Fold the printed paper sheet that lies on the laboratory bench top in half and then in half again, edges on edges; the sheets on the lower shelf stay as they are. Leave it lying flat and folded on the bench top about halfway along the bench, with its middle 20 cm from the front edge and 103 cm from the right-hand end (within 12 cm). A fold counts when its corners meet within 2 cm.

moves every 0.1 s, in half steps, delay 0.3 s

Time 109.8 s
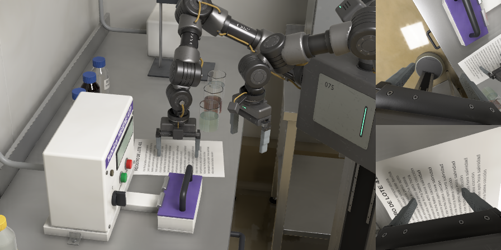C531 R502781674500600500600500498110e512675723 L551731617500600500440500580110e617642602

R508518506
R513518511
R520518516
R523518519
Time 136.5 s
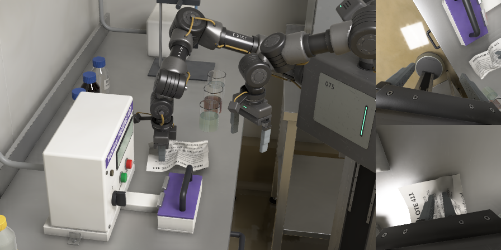C531 R490782672500599515502485599020e508685713 L551731618500600500440500580110e617642602

R500510516500500498500
R499512515498500499508
R500512516494500499500
R499514515490500500504
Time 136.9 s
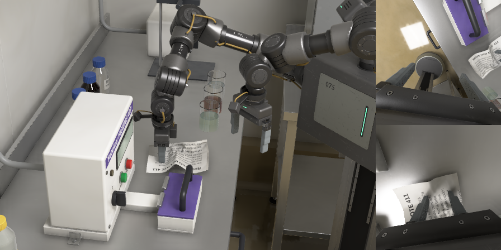C531 R490782673500599513502487599050e508684716 L551731617500600500440500580110e617642602

R499516515488500501500
R500518510487500499500
R500516508492502500500
hold
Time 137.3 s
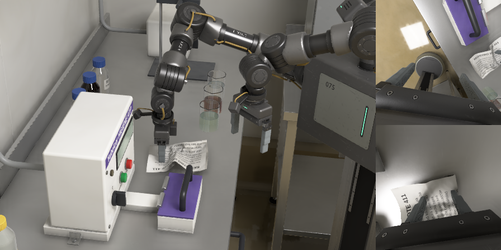C531 R490782676500600507502493600061e508685723 L551731617500600500440500580110e617642602

R499514504502500500500
hold
hold
hold
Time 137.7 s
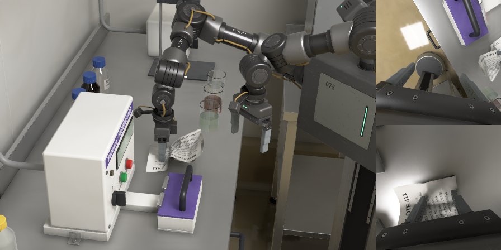C531 R490783676499600499503501600061e508687729 L551731617500600500440500580110e617642602

hold
hold
R499496504
R501476504500500498496
R502456501
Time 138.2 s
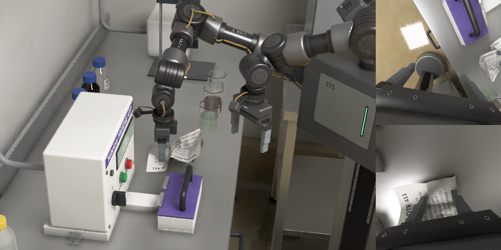C531 R490783676499600500502500600061e508687729 L551731617500600500440500580110e617642602

R506442501500500500490
R512436499502500501489
R518434498500500500489
R526442496e521454503
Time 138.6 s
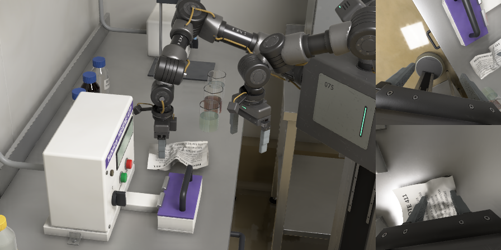C531 R490780677500600500503500600057e510684730 L551731617500600500440500580110e617642602

R535456494500500500492e522454499
R551474490e517464494
R564486485502500500491e509480496
R570494483
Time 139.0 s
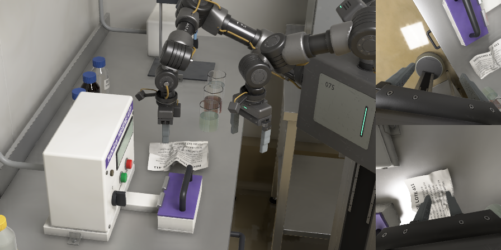C531 R493766676500600500503500600037e513676732 L551731617500600500440500580110e617642602

R565496487
R541498492
R518498496
hold
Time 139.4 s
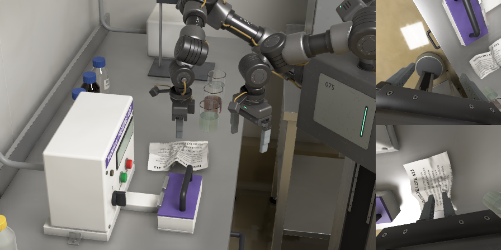C531 R505762674499600501503500600020e516670730 L551731617500600500440500580110e617642602

hold
hold
R515524494510500500500
R529546491518500500500
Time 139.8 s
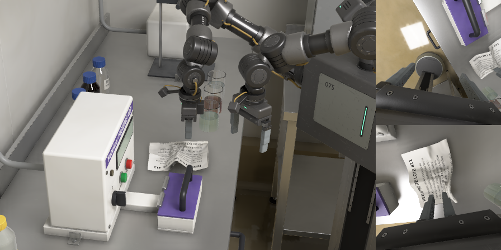C531 R510761673499600501503499600020e516669730 L551731617500600500440500580110e617642602

R530556489520500499500
R522550491516500498500
R511544495
R504538501
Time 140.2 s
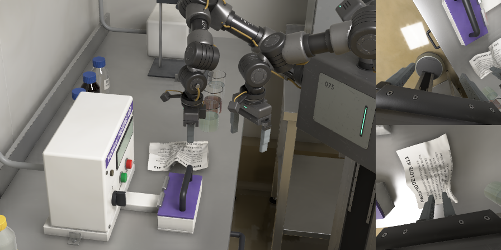C531 R512765672500600505503495600020e515670723 L551731618500600500440500580110e617642602

R500534502
R502534501
R500534498500500502500
R500532500500500502511e488526493
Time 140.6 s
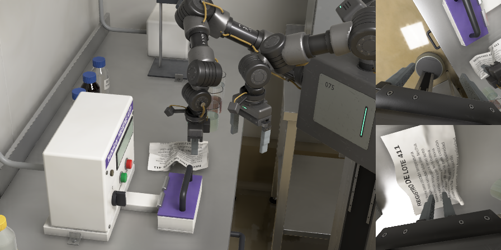C531 R516775671501599514503486599020e513674713 L551731617500600500440500580110e617642602

R501520504
R500508510500500500520
R500510516500500498500
R500510516500500498511
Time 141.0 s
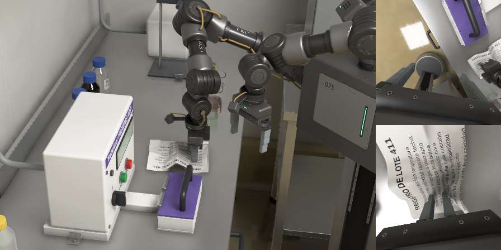C531 R516781671500599514503486599020e511678711 L551731617500600500440500580110e617642602

R500510516498500499500
R499512515496500499508
R500512516494500499500
R499514515490500500506
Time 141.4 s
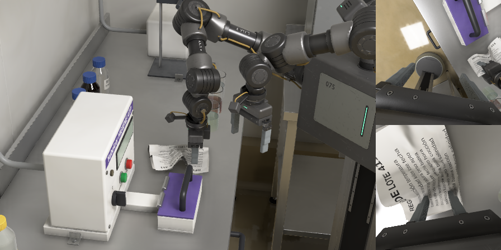C531 R516782672500599513503487599047e510678715 L551731617500600500440500580110e617642602

R499516515488500501500
R500518510490500500500
R500516508496500499500
hold
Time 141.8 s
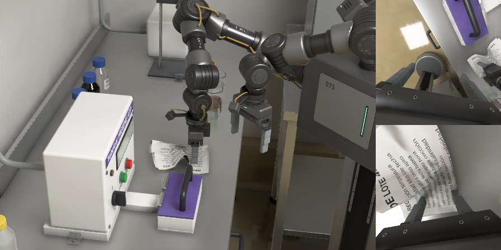C531 R516782675500600507502493600063e510680722 L551731617500600500440500580110e617642602

hold
hold
hold
hold
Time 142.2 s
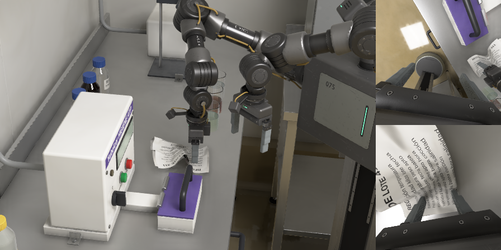C531 R516783675499600500502500600063e510681727 L552731617500600500440500580110e617642602

hold
R499496506
R499476506500502498500
R497456503500506498500
R496442499500512500505
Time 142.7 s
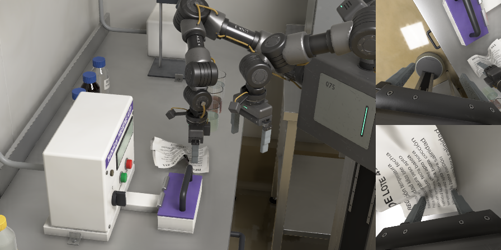C531 R516783676499600500502500600063e510681727 L551731617500600500440500580110e617642602

R495434497500520502500
R493434498500528500508e518470516
R489450498500534500500
R488468501500536500500
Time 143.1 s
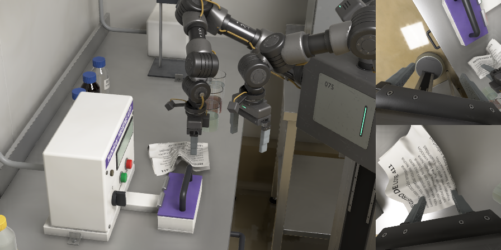C531 R515774676500600500508500600065e513676730 L551731618500600500440500580110e617642602

R488486501500538500500
R490496500500540500504
R490500500500540500500
R490502502500540500500
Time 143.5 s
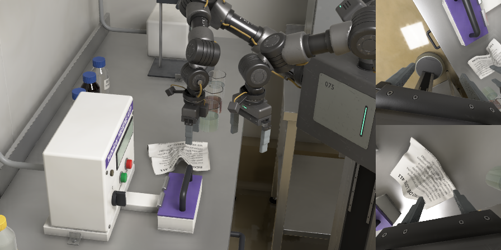C531 R513764676500600500531500595071e516671733 L551731617500600500440500580110e617642602

R490502502500540500500
R490502502500540500504e496510501
R490502502500540500500
R490502502500540500500
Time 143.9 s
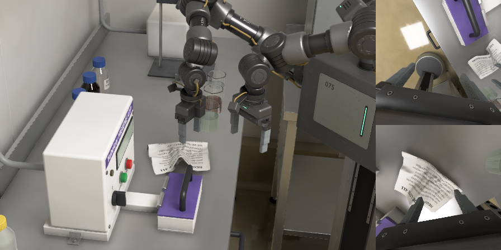C531 R512764676500600500554500584075e516671733 L551731617500600500440500580110e617642602

R488500501500540500500
R488500501500540500505
R490500502500538500500
R490502502500538500500
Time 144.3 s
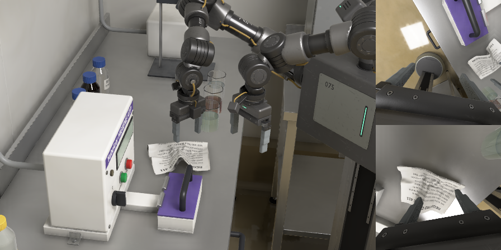C531 R509765677500600500578500563079e515673734 L551731617500600500440500580110e617642602

R490502502500540500500
R490502502500540500504
R490500502500540500500e496510501
R490500502500540500500
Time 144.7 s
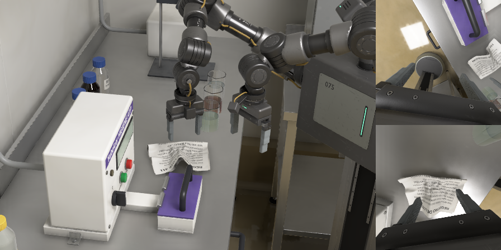C531 R507765677500600500592500539084e515673734 L551731617500600500440500580110e617642602

R490502500500540500500
R490502500500536500500
R494500499500524500500
hold
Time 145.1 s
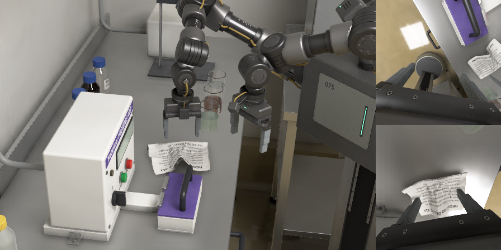C531 R505765678500600500599500515088e515675735 L551731617500600500440500580110e617642602

hold
hold
R498524499500486500500
R496548499500472500497
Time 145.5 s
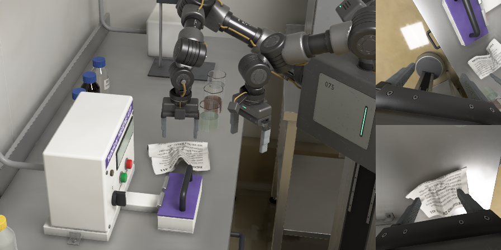C531 R504765678500600500600500497088e514675735 L551731617500600500440500580110e617642602

R494558499500472500500
R494548499500480500500
R498538499500488500500
R502530500
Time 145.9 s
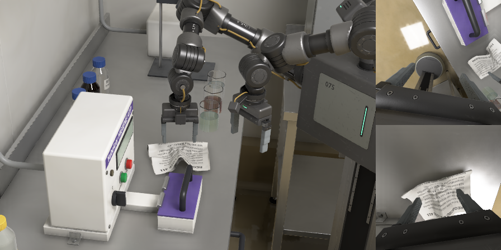C531 R503771678500600500600500509085e513677733 L551731617500600500440500580110e617642602

R502526500
R500526500e492522500
R500528500
R500526500
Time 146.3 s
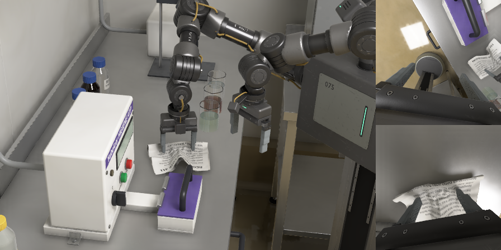C531 R503779677500600500599500516085e511681731 L551731617500600500440500580110e617642602

R500518500
hold
hold
hold
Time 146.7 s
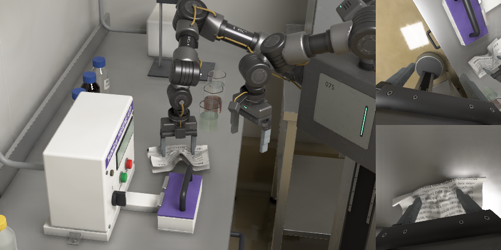C531 R502783677500600500599500516085e510684731 L551731618500600500440500580110e617642602

hold
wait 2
R500516502500500500490
R500516502500500500490
R500516500500500500490
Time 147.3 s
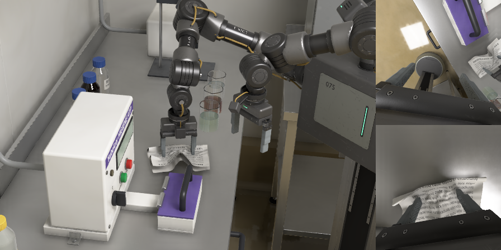C531 R502783677500600500599500516085e510684731 L552731617500600500440500580110e617642602

R500516500500500500490
R498516500500500500490
R499516502500500500490
R499516502500500500490
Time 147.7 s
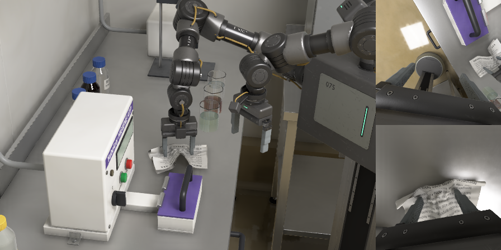C531 R503783677500600500599500516076e510684731 L552731617500600500440500580110e617642602

hold
hold
hold
hold
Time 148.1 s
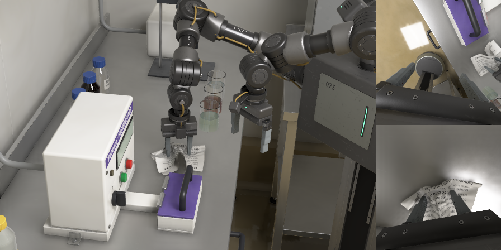C531 R503783677500600500599500516058e510684731 L552731617500600500440500580110e617642602

hold
R498502500
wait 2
R500502500
hold
R500500500500500500513
R500494502
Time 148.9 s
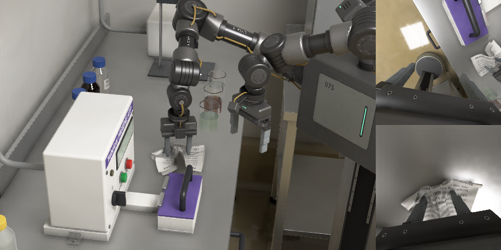C531 R502783677500600500599500516057e510684731 L551731617500600500440500580110e617642602

R500484502500500500523
R500466502
R501454506
R500452516
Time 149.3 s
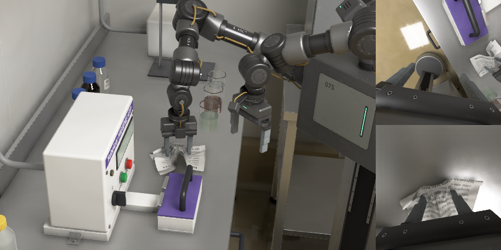C531 R502782677500600500599500516068e510684731 L551731617500600500440500580110e617642602

R497464521
R497482515
hold
hold
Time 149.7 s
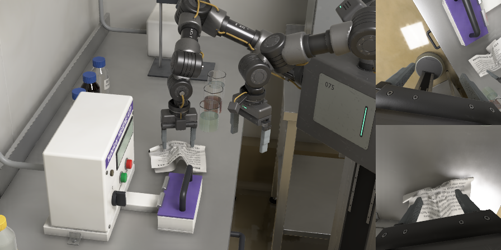C531 R502774679500600500599500516080e512679734 L551731617500600500440500580110e617642602

hold
R500502508500496500477
R500504516500492500472
R500514516500492500500
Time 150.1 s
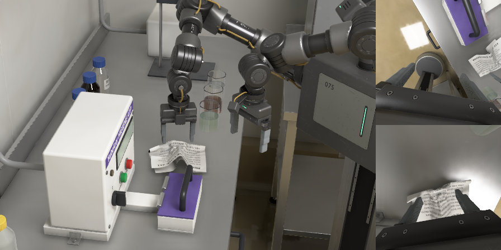C531 R502772681500600500599500516080e513678736 L551731617500600500440500580110e617642602

R500522510
R499528504500498500500
R500530500
R500534500
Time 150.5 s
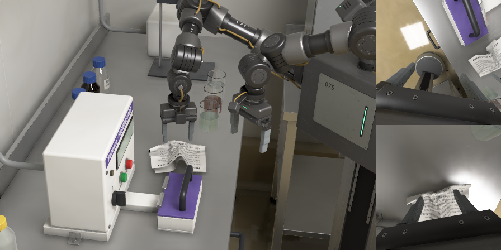C531 R502773683500600500598500520066e513679738 L551731618500600500440500580110e617642602

R500534500e493508489
R500534500e495504487
R500532500
R502522500
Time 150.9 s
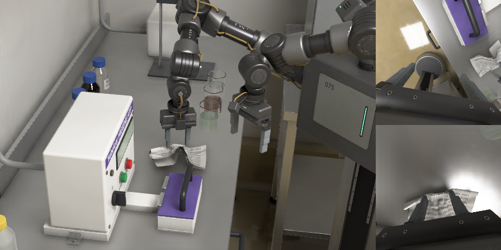C531 R502779683500600500598500521052e512682737 L551731617500600500440500580110e617642602

hold
hold
R499522502
hold
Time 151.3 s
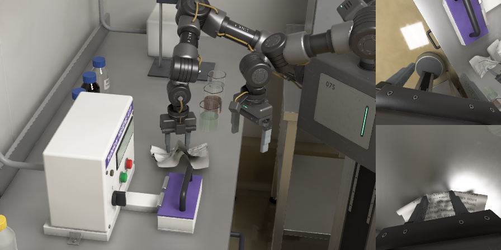C531 R502783683500600500598500521052e511682736 L552731617500600500440500580110e617642602

hold
hold
R499522502500500500490
R499522502500500500490
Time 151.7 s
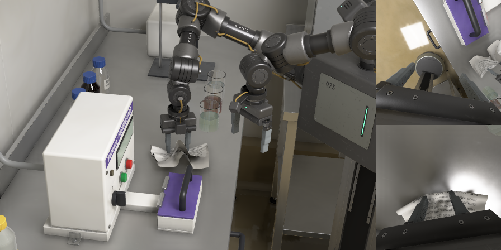C531 R502783683500600500598500521052e511682736 L552731617500600500440500580110e617642602

R499522502500500500490
R499522502500500500490
hold
R497522505502502500497
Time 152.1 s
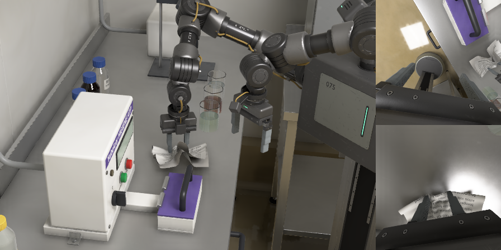C531 R502783683500600499598500522043e511683736 L552731617500600500440500580110e617642602

hold
hold
hold
hold
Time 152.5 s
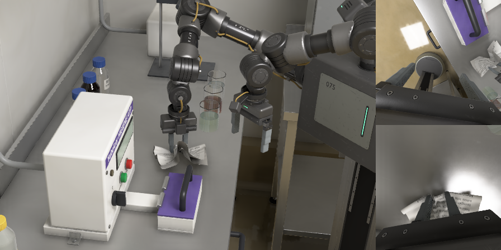C531 R502783683500600499598500521032e511683736 L552731617500600500440500580110e617642602

hold
R496504501500500500500
hold
hold
hold
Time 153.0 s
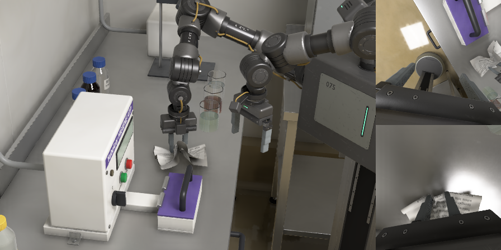C531 R502783683500600499598500521032e511683736 L552731617500600500440500580110e617642602

hold
R500504500
hold
R500500502502500500507
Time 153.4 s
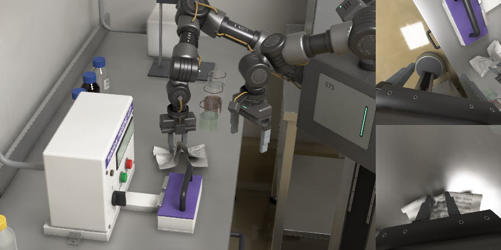C531 R502783683500600499598500521031e512682736 L551731617500600500440500580110e617642602

R501494504
R503480503502500500532
R502462501
R502454500500500500536
R502458500
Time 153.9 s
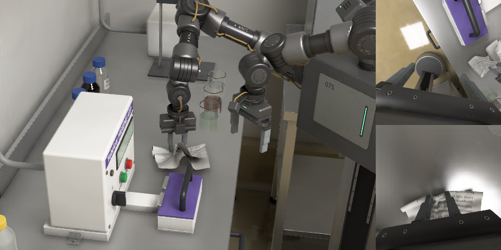C531 R502782683500600500598500521039e512682736 L551731617500600500440500580110e617642602

R500468500
hold
hold
hold
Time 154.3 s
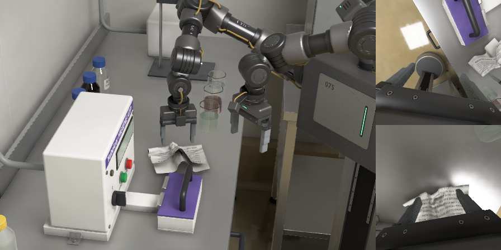C531 R502775684500600500598500521085e514677738 L551731617500600500440500580110e617642602

hold
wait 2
R493516496500494500512
R486532491500490500500
R486538493500492500500
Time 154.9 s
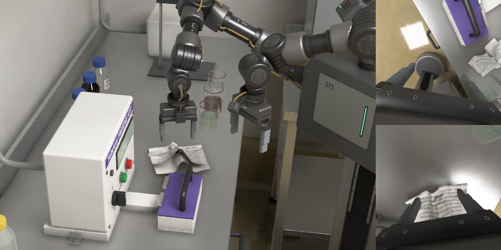C531 R502772684500600500598500521089e515676738 L551731617500600500440500580110e617642602

R493532496
R500530500
R502528500
R500528500
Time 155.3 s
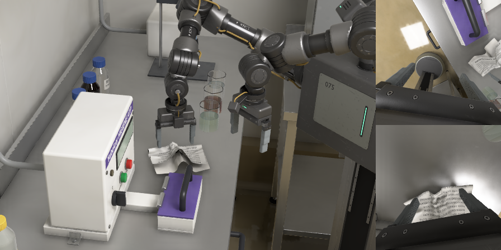C531 R500777682501600500597499526101e513678735 L551731617500600500440500580110e617642602

R500526500
R502522501
hold
hold
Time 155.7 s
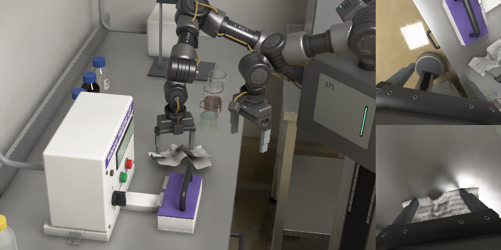C531 R500783682500600500597500526100e511681734 L551731617500600500440500580110e617642602

hold
hold
hold
hold
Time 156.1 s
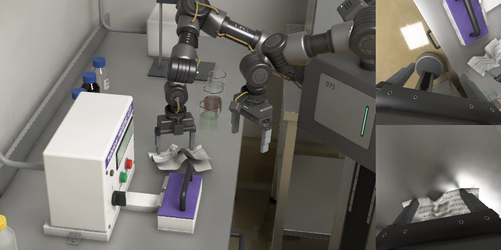C531 R500783682500600500597500526101e511682734 L552731617500600500440500580110e617642602

hold
R499522502502500500490
R499522502502500500490
R500522502500500500490
R499522502500500500490
R499522502500500500490
R499522502502500500490
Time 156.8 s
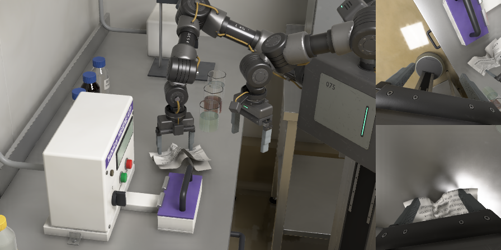C531 R500783682500600500597500526091e511681734 L552731617500600500440500580110e617642602

R497522503502500500490
R497522503500500500490
R497522503500500500490
R497522503502500500490
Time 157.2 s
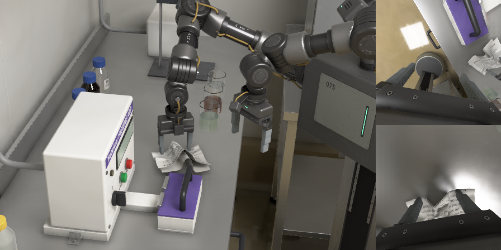C531 R500783682500600500597500526081e511682734 L552731617500600500440500580110e617642602

R497522503502500500490
R499522504502500500497
hold
hold
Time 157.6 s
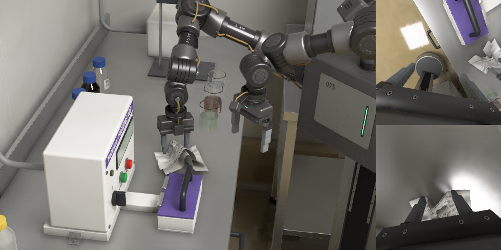C531 R500783682500600500596500526063e511682734 L552731617500600500440500580110e617642602

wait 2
R497522505500500500490
R497522505500500500490
R497522505502500500490
R497522505502502500490
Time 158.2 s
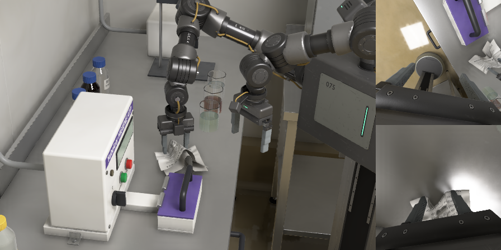C531 R500783682500600500596500526060e511681734 L552731617500600500440500580110e617642602

R497522505502502500490
hold
R497522505502500500490
hold
